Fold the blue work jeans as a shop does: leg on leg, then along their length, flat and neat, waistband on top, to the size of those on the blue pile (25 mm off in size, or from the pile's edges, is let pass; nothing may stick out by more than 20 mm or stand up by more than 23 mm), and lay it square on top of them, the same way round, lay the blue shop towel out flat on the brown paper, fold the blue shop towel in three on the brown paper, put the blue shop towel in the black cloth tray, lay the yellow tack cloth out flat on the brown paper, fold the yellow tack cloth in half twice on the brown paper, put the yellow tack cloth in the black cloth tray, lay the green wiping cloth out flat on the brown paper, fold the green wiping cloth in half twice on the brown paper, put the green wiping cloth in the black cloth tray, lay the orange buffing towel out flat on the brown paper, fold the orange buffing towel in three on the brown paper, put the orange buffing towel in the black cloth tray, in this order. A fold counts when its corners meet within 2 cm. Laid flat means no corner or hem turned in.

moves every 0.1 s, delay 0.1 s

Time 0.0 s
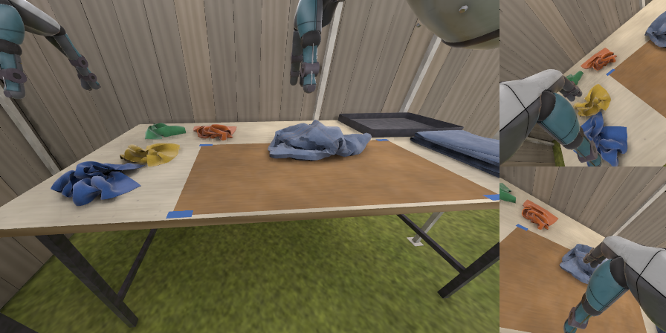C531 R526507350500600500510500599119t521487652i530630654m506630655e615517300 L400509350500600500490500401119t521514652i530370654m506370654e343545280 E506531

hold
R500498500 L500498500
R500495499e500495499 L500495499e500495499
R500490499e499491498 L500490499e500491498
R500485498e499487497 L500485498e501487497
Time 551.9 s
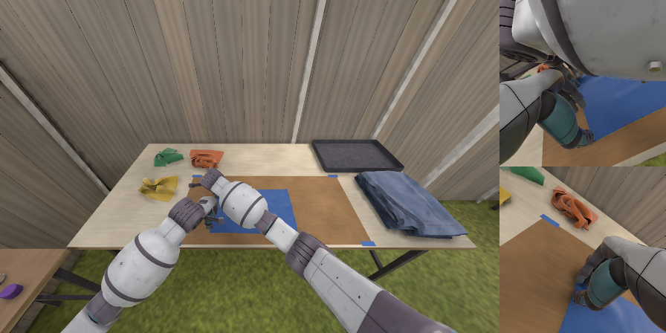C542 R454684403500600501501499600017t521534654i530569655m506573655e543638302 L456670353500600501499501400050t521478654i530407655m506408654e384648242 E500542

Rt500510499i500493499m500495500
R500504501t500509499m500495500
Rt500508500m500495500
Rt500509499m500495500
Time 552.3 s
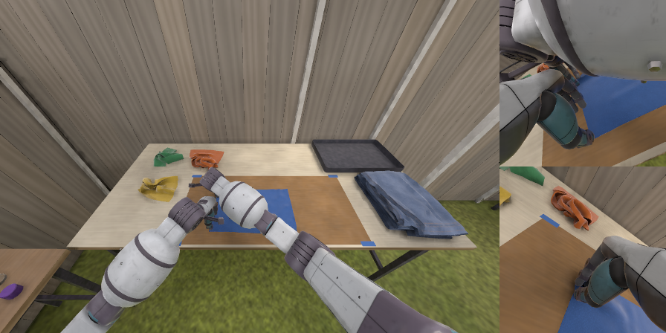C542 R454684403500600501501499600005t521540654i530563655m506567655e543638302 L456670353500600501499501400050t521478654i530407655m506408654e384648241 E500542

Rt501506499m500497500
Rt501516495i500491497m500496498
Rt503526491i499485494m500493496
Rt504533488i499481492m501491495
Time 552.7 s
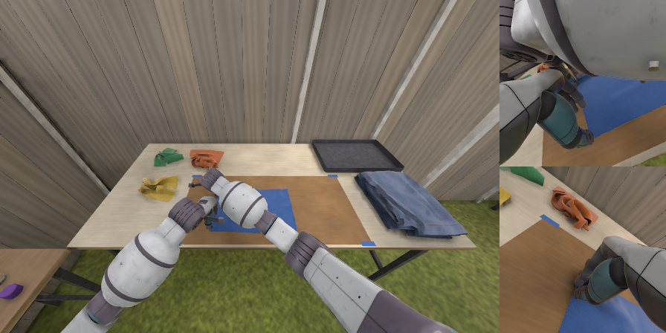C542 R454684403500600501501499600002t521541655i530562655m506564655e543638302 L456670353500600501499501400050t521478654i530407655m506408654e384648241 E500542

hold
hold
hold
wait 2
L499507504
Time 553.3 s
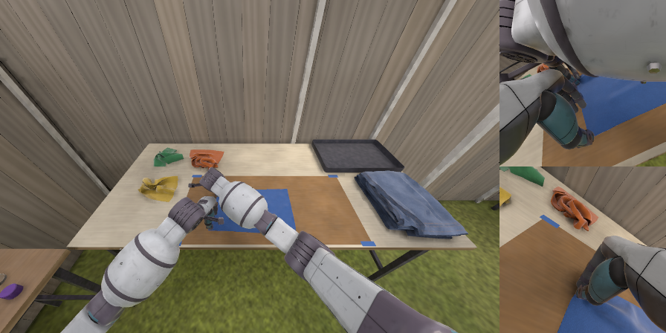C542 R454684403500600501501499600000t519544654i526560654m506561653e543638302 L456670353500600501499501400050t521478654i530407655m506408654e384648241 E500542

L497515508
L496518510
L496517510500501500500
L496516510
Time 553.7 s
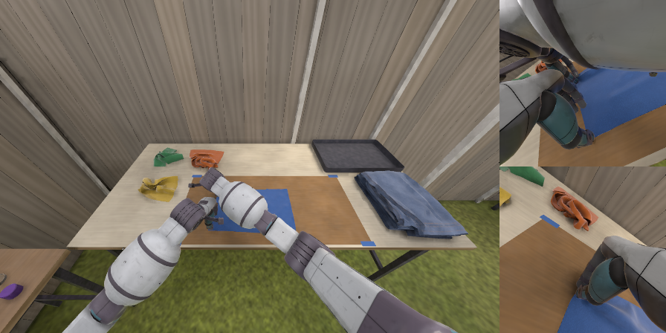C542 R454684403500600501501499600000t519544654i526560654m506561653e543638302 L455675356500600500499500400050t521478654i530407655m506408654e385648241 E500542

L497516509
L498513506
L499510502
L500508500
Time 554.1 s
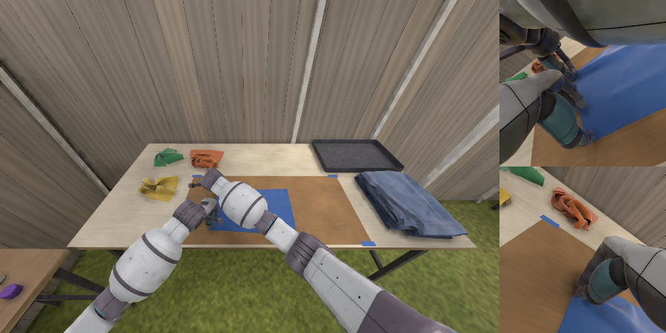C542 R454684403500600501501499600000t519544654i526560654m506561653e543638301 L454682359500600500498500400050t521478654i530407655m506408654e385649242 E500542

L501508500
hold
hold
hold
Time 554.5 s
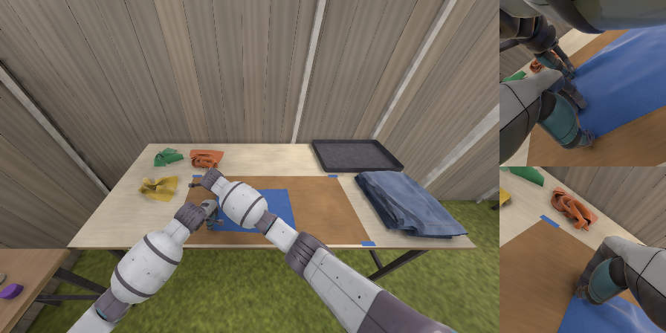C542 R454684403500600501501499600000t519544654i526560654m506561653e543638302 L454684359500600500498500400050t521478654i530407655m506408654e386649241 E500542

R501503498500498500500 Lt501497499i500502500m500501500
R501503497500495500500 Lt501494500i500505500m500504501
R501502496500494500500
R500501496500495500500 Li500505500m500504500
R500501496500495500500 Lt500495500i500505500m500506500
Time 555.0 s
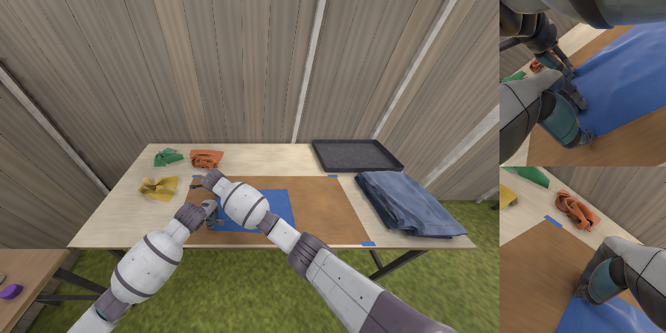C542 R454684402500600501495499600000t519544654i526560654m506561653e546639301 L454684359500600500498500400044t521474653i530411655m506410655e386649241 E500542

R500500496500494500500 Lt500495500i500505500
R500500496499494500500 Lt500494500i500505500m500505500
R500499496499494500500 Lt500494500i500505500m500506500
R500499496500494500500 Lt500494500i500505500
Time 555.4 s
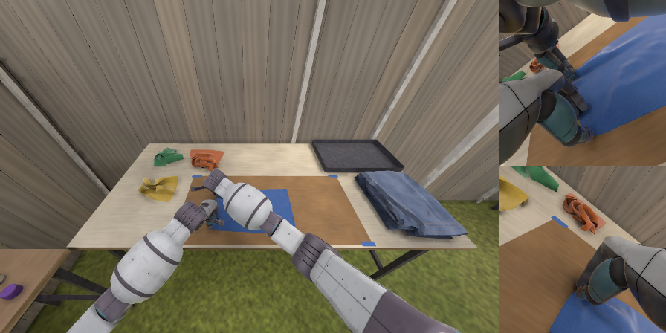C542 R454683400500600501487499599000t519544654i526560654m506561653e549639301 L454684359500600500498500400034t521471654i530417655m506416655e386649241 E500542

R500499496500495500500 L499503500t500493500i500505500m500505500
Lt500493500i500505500m500506500
Lt500493499i500505500m500506500
Lt501493499i500505500m500506500
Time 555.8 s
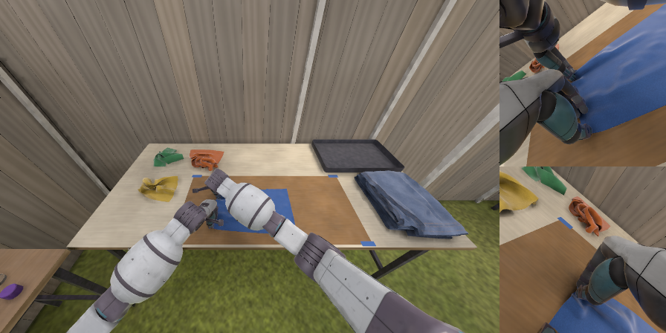C542 R454683398500600501480499598000t519544654i526560654m506561653e551639301 L454684359500600500498500400022t521465654i530423655m506423655e386649241 E500542

Lt501493500i500505500m500506500
Li500506500m500506500
Lt500495500i500506500m500506500
Lt500493499i500506499m500506499
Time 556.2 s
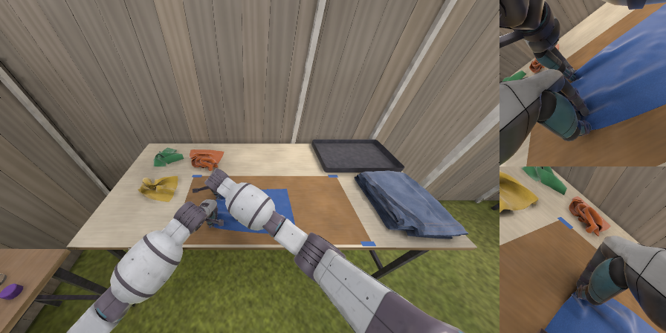C542 R454683398500600501480499598000t519544654i526560654m506561653e551639301 L454684359500600500498500400009t521459654i530428655m506430655e386649241 E500542

Lt500492499i500507499m500506499
Li500506500m500506500
hold
Li500503499m500501499
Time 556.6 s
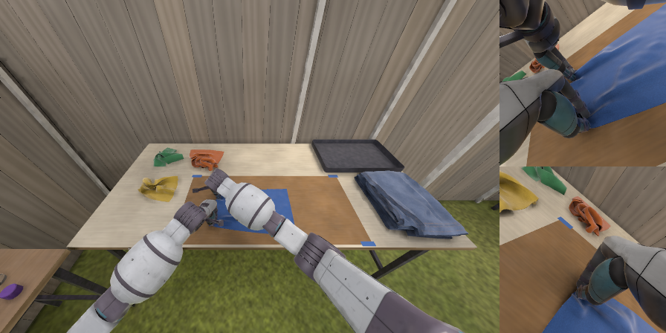C542 R454683398500600501480499598000t519544654i526560654m506561653e551639301 L454684359500600500498500400000t521455654i530434655m506437655e386649241 E500542

Lt501486496i500508497m500504498
Lt503477492i499513494m501507496
Lt504471488i499514493m501509495
Lt504473489m501507496
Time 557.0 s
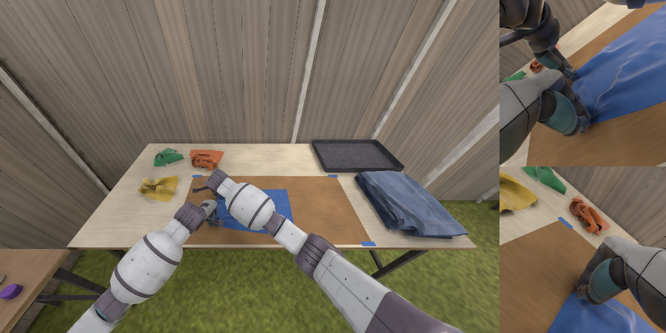C542 R454683398500600501480499598000t519544654i526560654m506561653e551639301 L454684359500600500498500400000t520451653i530442653m506441654e386649241 E500542

hold
hold
R500500500
R500499500 L499501501
R500499500 L499500501
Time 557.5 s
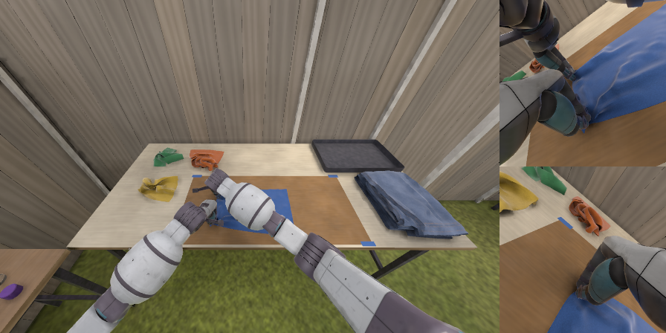C542 R454683398500600501480499598000t519544654i526560654m506561653e551639301 L454684359500600501498501400000t519449653i529443653m507442652e386649240 E500542

R500498500 L500499500
R500495500 L500495500
R501490500 L501491500
R504485500 L504485500
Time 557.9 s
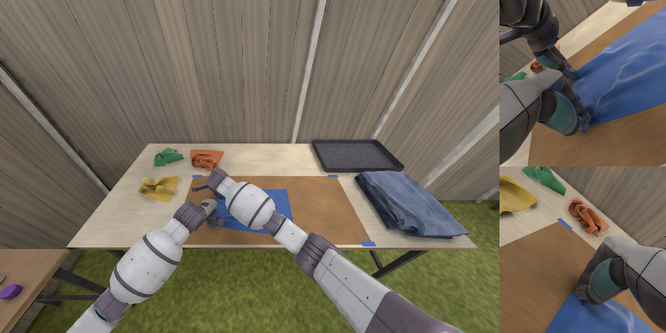C542 R454681398500600501480499598000t519544654i526560654m506561653e551639301 L454682359500600501498501400000t519449653i529443653m507442652e386649241 E500542

R507484500 L507483499
R506490500 L505489500
L502497500
hold
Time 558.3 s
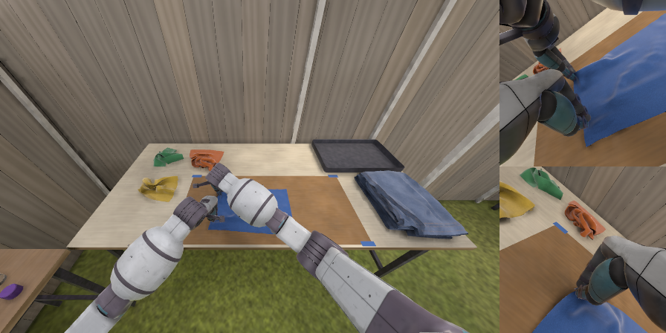C542 R456675398500600501480499598000t519544654i526560654m506561653e553638302 L456677359500600501498501400000t519449653i529443653m507442652e386649243 E500542

R499500500 L500500500t503494498i500498500m499496501
hold
Lt503493498
Lt504479492i499512494m500503498
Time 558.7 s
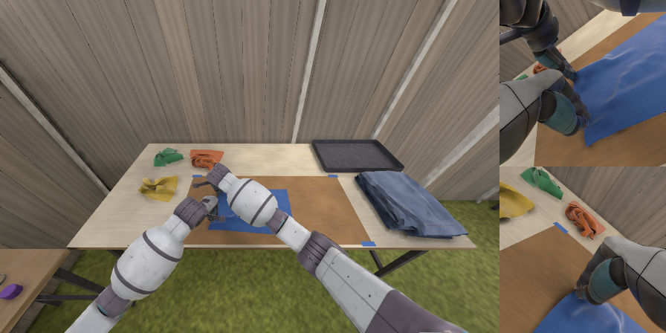C542 R456675398500600501480499598000t519544654i526560654m506561653e553638302 L456677359500600501498501400000t520448652i530438654m506439653e387649243 E500542

L500501499t504476490i499515493m501505497
hold
Lt505479491
Lt505479491
hold
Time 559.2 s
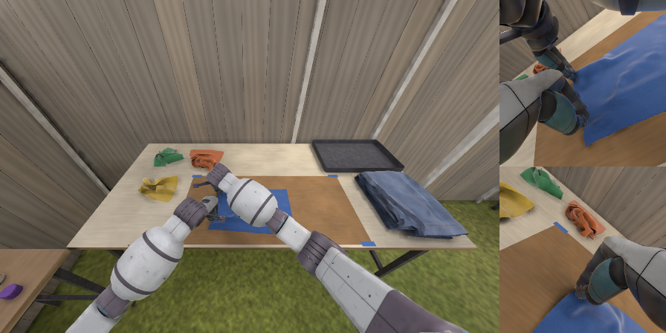C542 R456675398500600501480499598000t519544654i526560654m506561653e553638302 L456677359500600501498501400000t519446652i529438654m506439653e387649243 E500542

hold
L499502500500504500500t504483493i500511495m500502498
L498504500500507500500t503502499i501491501m499488502
L497504500500508500500t502521502i500481501m499475502
L497505500500508500500t502526503i500476501m500472502
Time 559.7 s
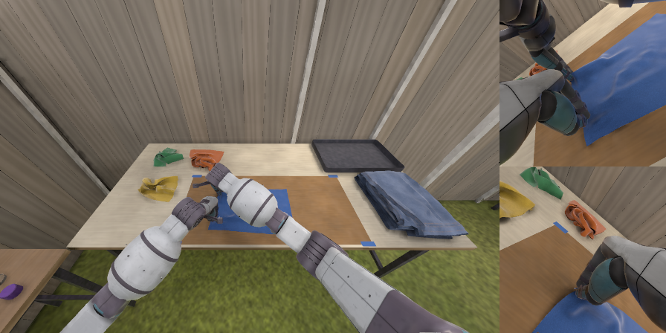C542 R456675398500600501480499598000t519544654i526560654m506561653e553638302 L456678359500600501492501400000t520446651i530434654m506434653e384648243 E500542

L497505501500508500500t501527502i500484500
L497505501500508499500i500486500m500491500
L498504500500508499500
L497504500500507500500
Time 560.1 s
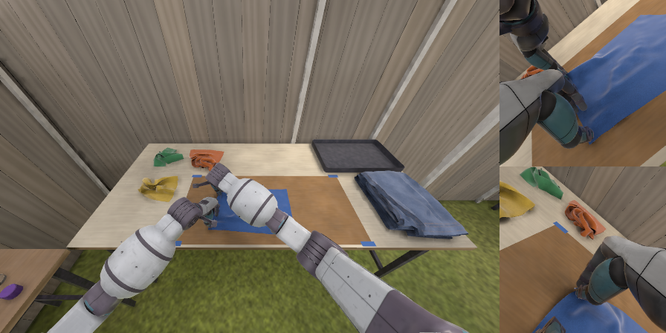C542 R456675398500600501480499598000t519544654i526560654m506561653e553638302 L454680359500600501479501402044t522474653i530412655m506409655e379645243 E500542

L498503500500504500500m500499500
hold
hold
hold
L500503500
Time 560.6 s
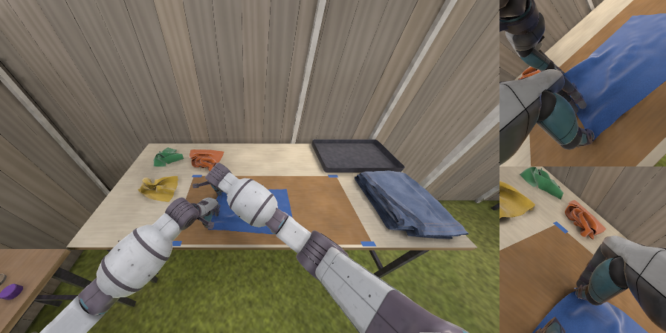C542 R456675398500600501480499598000t519544654i526560654m506561653e553638302 L454681359500600501474501403047t522476653i530408655m505408655e376643244 E500542

L500507500
L500509500
L500507500
L500504500
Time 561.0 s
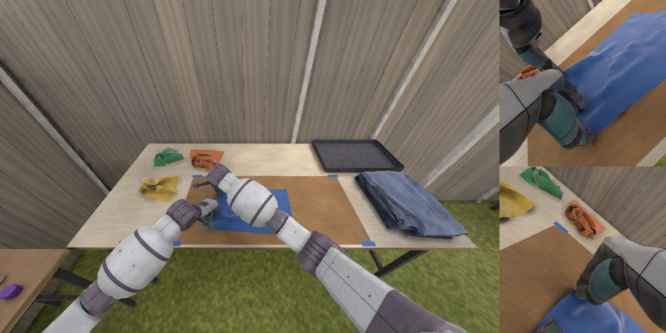C542 R456675398500600501480499598000t519544654i526560654m506561653e553638302 L454684359500600501474501403048t522476653i530408655m505408655e377643243 E500542

hold
hold
hold
R500503498500496500500 Lt500498500i500503500m500502500
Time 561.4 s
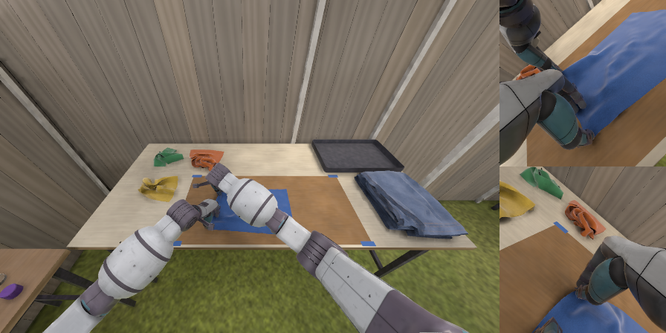C542 R456675398500600501480499598000t519544654i526560654m506561653e553638302 L454684359500600501474501403048t521476653i530408655m506408655e377643243 E500542

R500506495500493500500 Lt500495500i500506500m500505500
R500508494500493500500
R499507494500493500500e510500500 Lt500495500i500506500m500505500
R499508494500492500500 Lt500496500i500506500m500505500
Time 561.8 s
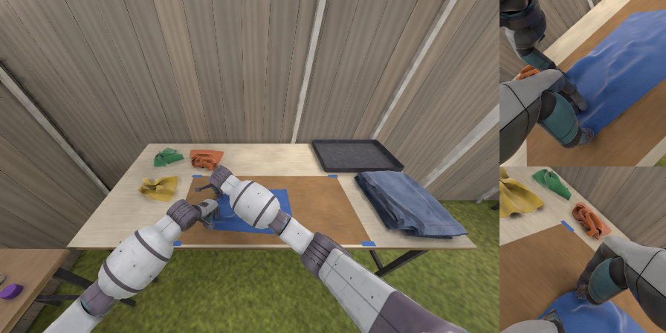C542 R456678396500600501471499596000t519544654i526560654m506561653e555639301 L454684359500600501474501403040t521473653i530413655m506412654e377643243 E500542

R500507495500492500500t506530489 L500503500t500496500i500506500m500505500
R500504497 Lt500495500i500506500m500505500
Lt500495500i500507500m500505500
Lt501494500i500507500m500505500
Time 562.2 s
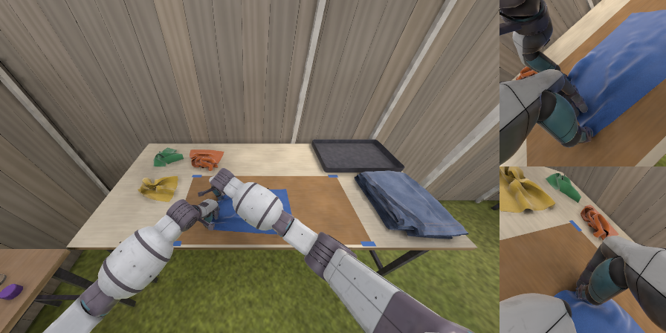C542 R456680394500600501463499593000t519544654i526560654m506561653e559639301 L454684359500600501474501403031t521471653i530419655m506418654e377643243 E500542

Lt501494500i500507500m500505500
R500501501 Lt500494500i500507499m500505500
Lt500494500i500507499m500505500
Lt500493500i500507500m500505500
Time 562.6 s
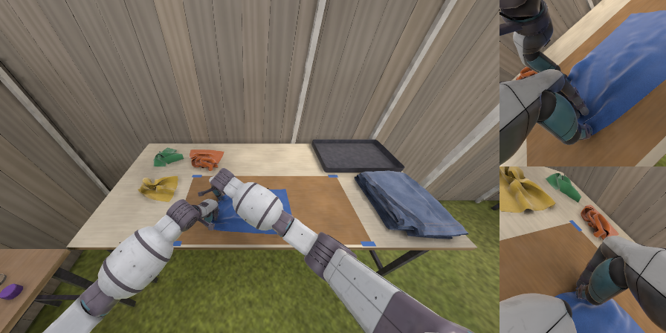C542 R456680394500600501464499593000t519544654i526560654m506561653e559639301 L454684359500600501474500403020t521466654i530427655m506425654e377643243 E500542

Lt500493499i500505500m500505500
Lt501492499i500505500m500505500
Lt501492499i500507499m500505500
Lm500505500
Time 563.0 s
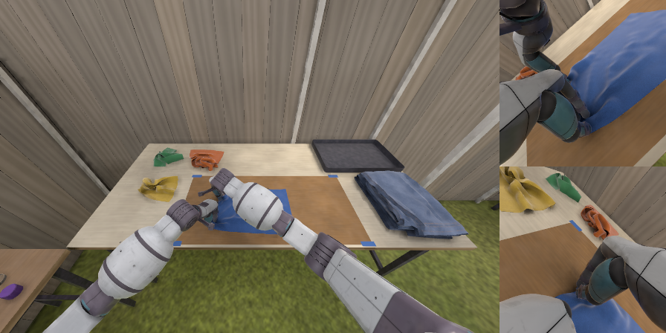C542 R456680394500600501464499593000t519544654i526560654m506561653e559639301 L454684359500600500474500403008t521461654i530434655m506430655e377643243 E500542

Lt500494500i500505499m500505500
Lt500493500m500506500
Lt500492500m500506500
Lt501492498i500503499m500503499
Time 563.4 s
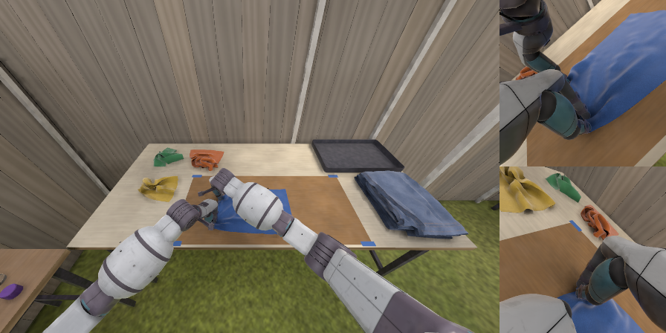C542 R456680394500600501464499593000t519544654i526560654m506561653e559639301 L454684359500600500474500403002t521459655i530437655m505436655e377643243 E500542

Lt502481494i499511496m501506497
Lt503471490i499517493m501509495
Lt503469488i499520491m501509495
Li499519492
hold
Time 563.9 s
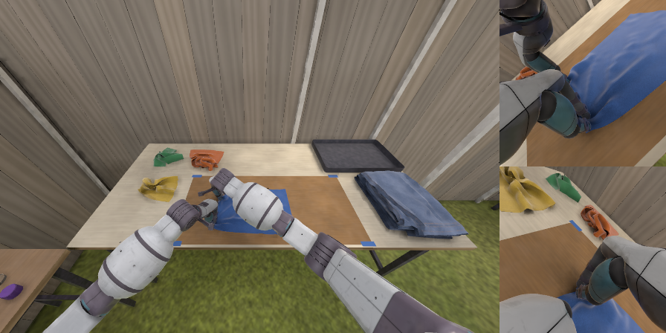C542 R456680394500600501464499593000t519544654i526560654m506561653e559639301 L454684359500600500474500403000t521457654i530438655m506440654e377643243 E500542

hold
hold
hold
hold
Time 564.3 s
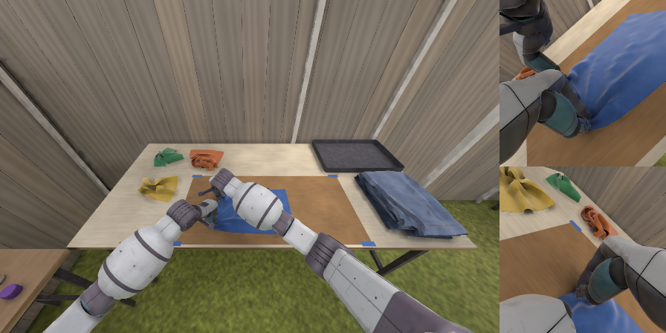C542 R456680394500600501464499593000t519544654i526560654m506561653e559639301 L454684359500600500474500403000t521456654i531438655m506440654e377643243 E500542

hold
L500502500
L500501500
L500500501
R501500500 L501498501
L503495500
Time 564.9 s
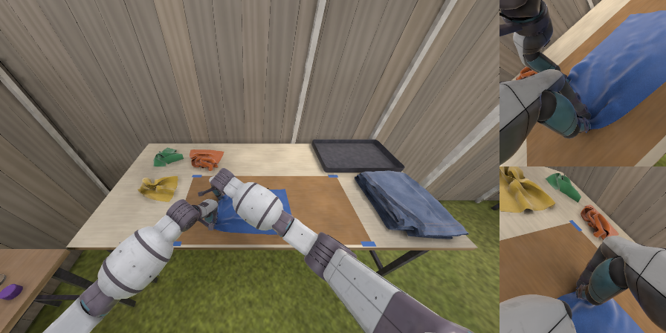C542 R456680394500600501464499593000t519544654i526560654m506561653e559639301 L454684359500600501474500403000t521456654i531438655m506440654e377643243 E500542

R503500500 L506493500500501500500
R508497501 L510491500
R513494501 L514490501500502500500
R517492501 L519489501500503500500e506501513
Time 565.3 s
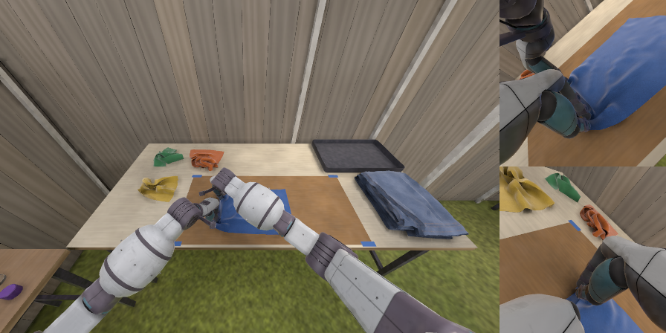C542 R458680394500600501464499593000t519544654i526560654m506561653e560639301 L457681359500600501474501404000t521456654i531438655m506440653e378644245 E500542

R519491501 L521488501499503500500
R520490502 L521487502499503500500
R520490502 L521488502499503500500
R519488502 L521488501500503500500
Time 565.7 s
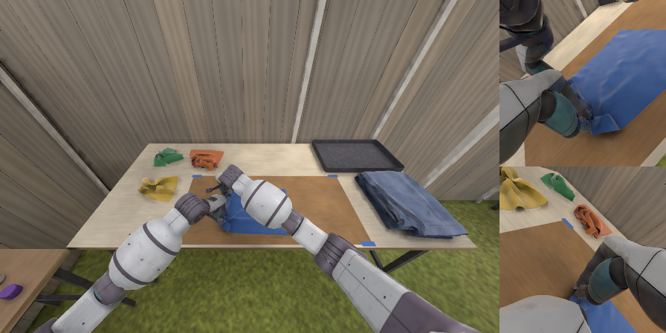C542 R466675395500600501464499593000t519544654i526560654m506561653e567638300 L465675360500600500469500405000t521456654i531438655m506440653e381644251 E500542

R520487502 L520486501500503500500
R520483501500499500500 L521482501
R520480501e520491504 L522480501499502500500
R521478501499499500500 L521478501
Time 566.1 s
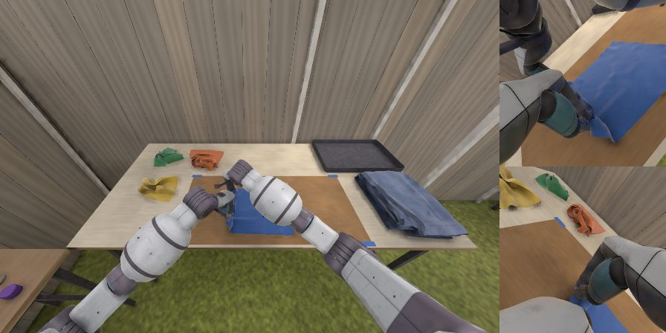C542 R475669395500600502463498593000t519544654i526560654m506561653e574637300 L474669360500600500466500406000t521456654i531438655m506440653e387646257 E500542

R521478501 L520477501500501500500
R520478501 L520478500500501500500
R520477501 L520477500
R520477501500499500500 L521477500500501500500
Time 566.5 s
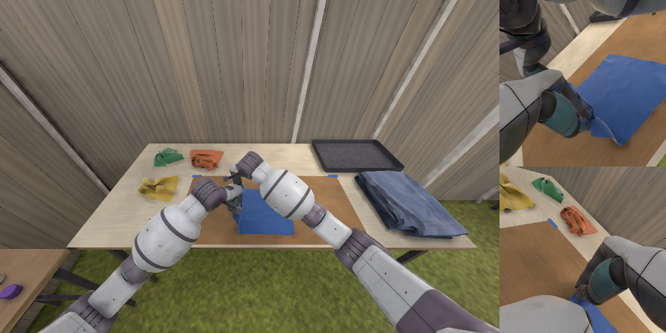C542 R484660396500600501462499593000t519544654i526560654m506561653e582633302 L483659360500600500464500407000t521456654i531438655m506440653e394647265 E500542

R520478500 L521477500500502500500
R520478500499499500500 L521478500
R520477501 L522478500500501500500
R520477501 L521478500500501500500
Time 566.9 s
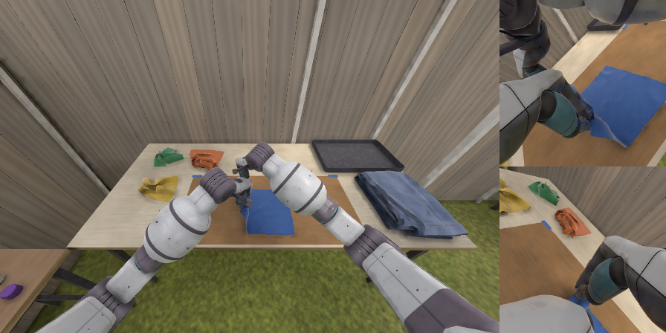C542 R492649396500600501461498592000t519544654i526560654m506561653e589629302 L492649360500600500462500407000t521456654i531438655m506440653e401647274 E500542

R520478500500499500500 L521477500500501500500
R520477500 L521476501500501500500
R521478501 L521477500500502500500
R521477501 L521477500
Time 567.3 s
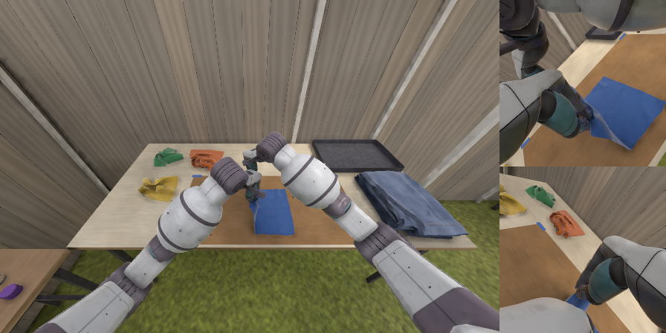C542 R501639396499600502460498592000t519544654i526560654m506561653e596625303 L502639360500600500461500408000t521456654i531438655m506440653e410645283 E500542

R520477501499499500500 L520478501500501500500
R520476501 L521478501
R520477500500499500500 L521477501500501500500
R520477500e516486502 L521477500500502500500e515486524
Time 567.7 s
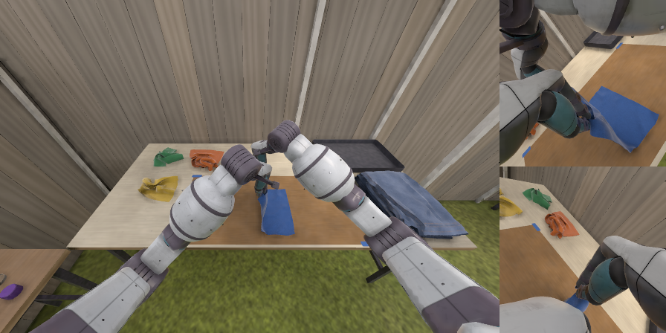C542 R510629396499600501459499591000t519544654i526560654m506561653e602621304 L511629361500600501459501409000t521456654i531438655m506440653e420643291 E500542

R519478500 L519479499e503479528
R511486501 L511486500
R502498500499499500500
R499501500
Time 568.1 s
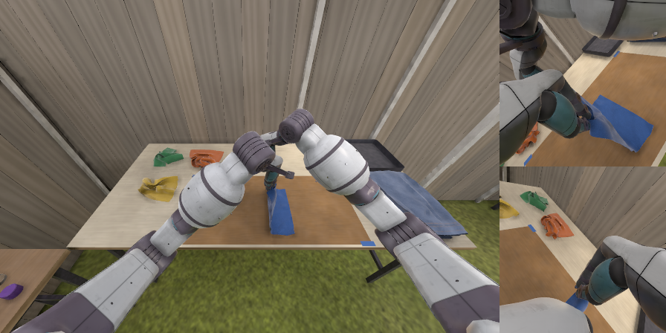C542 R517621396499600502459498591000t519544654i526560654m506561653e607616304 L518620361500600501458501409000t521456654i531438655m506440653e423636302 E500542

Le497498502
hold
hold
hold
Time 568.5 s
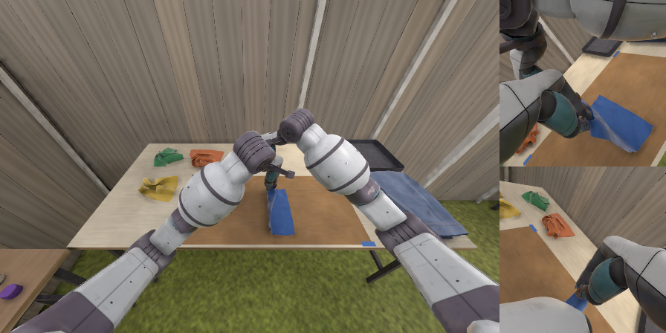C542 R518621396499600501458499591000t519544654i526560654m506561653e607616304 L518620361500600501457501409000t521456654i531438655m506440653e423636302 E500542

hold
L500500500
hold
hold
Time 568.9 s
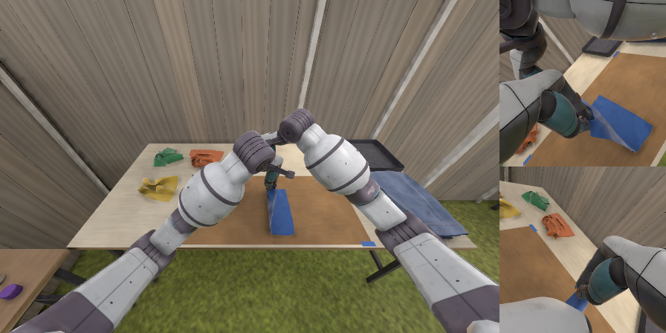C542 R518621396499600501458499591000t519544654i526560654m506561653e607616304 L518620361500600501457501409000t521456654i531438655m506440653e423636302 E500542

hold
hold
hold
hold
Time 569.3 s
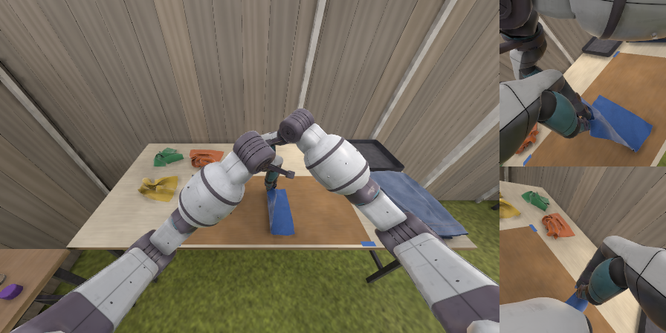C542 R518621396499600501458499591000t519544654i526560654m506561653e607616304 L518620361500600501457501409000t521456654i531438655m506440653e423636302 E500542

hold
hold
hold
hold
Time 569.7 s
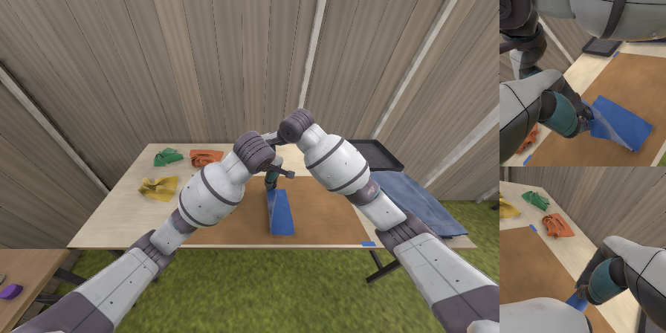C542 R518621396499600501458499591000t519544654i526560654m506561653e607616304 L518620361500600501457501409000t521456654i531438655m506440653e423636302 E500542

hold
hold
hold
hold
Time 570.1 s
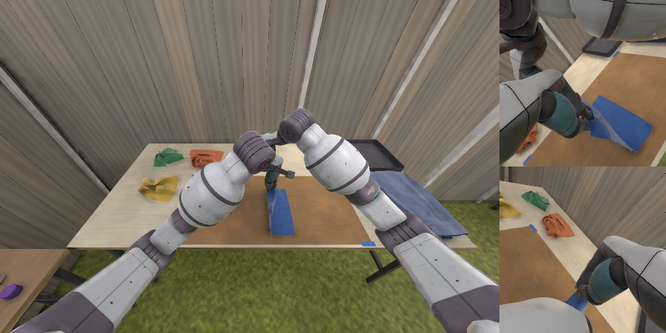C542 R518621396499600501458499591000t519544654i526560654m506561653e607616304 L518620361500600501457501409000t521456654i531438655m506440653e423636302 E500542

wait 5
R497503500 L497504500
R494506500 L493507500
R492508500 L491508500
R491507500 L492507501
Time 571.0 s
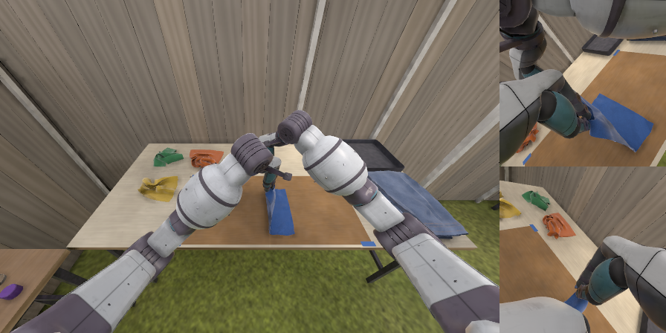C542 R516622396499600501458499591000t519544654i526560654m506561653e606617304 L516622361500600501457501409000t521456654i531438655m506440653e421636300 E500542

R492508500 L492508501
R493509500 L492508500
R493508500 L492508500
R493507500 L493507500
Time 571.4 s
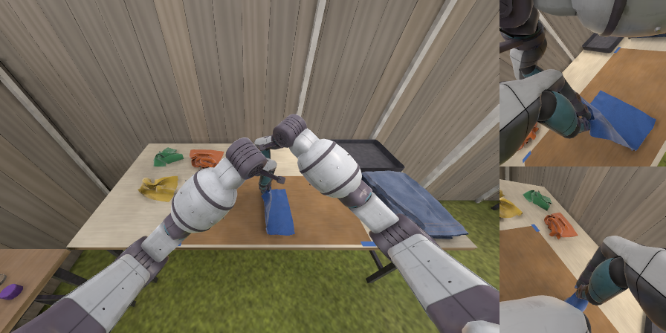C542 R512626396499600501458499591000t519544654i526560654m506561653e604618304 L513626361500600501457501409000t521456654i531438655m506440653e417638297 E500542

R495505500 L495505500
hold
L500500500
hold
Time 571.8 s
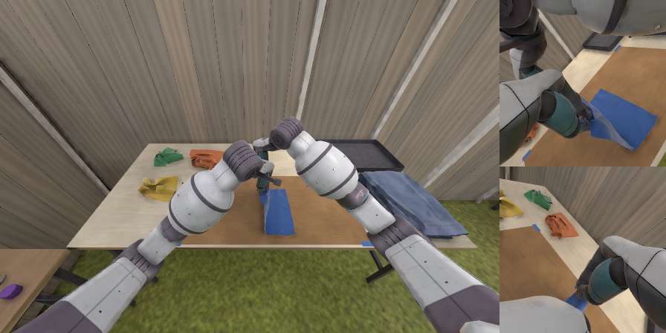C542 R511627396499600501458499591000t519544654i526560654m506561653e603619304 L511627361500600501457501410000t521456654i531438655m506440653e415638296 E500542

hold
hold
hold
hold
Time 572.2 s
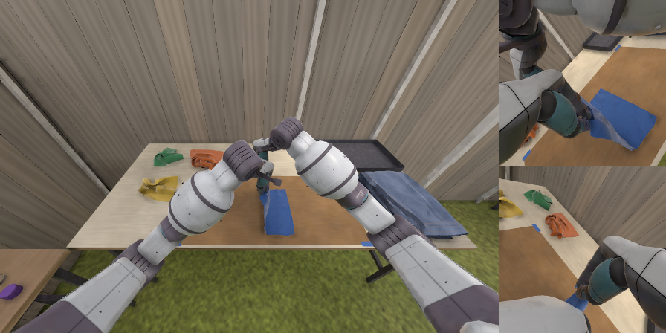C542 R511627396499600501458499591000t519544654i526560654m506561653e603619304 L511627361500600501457501409000t521456654i531438655m506440653e415638296 E500542

hold
hold
hold
hold
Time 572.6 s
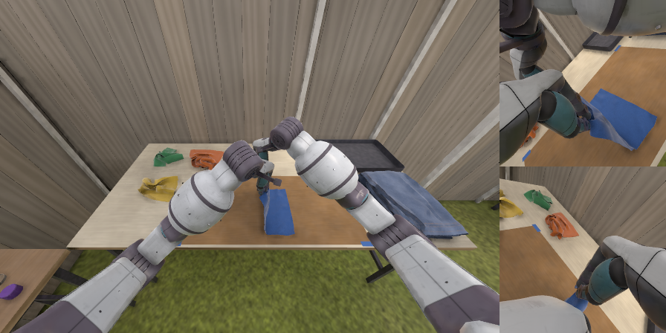C542 R511627396499600501458499591000t519544654i526560654m506561653e603619304 L511627361500600501457501409000t521456654i531438655m506440653e415638296 E500542

hold
hold
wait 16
R508505500 L507505500
R515510500 L515510500
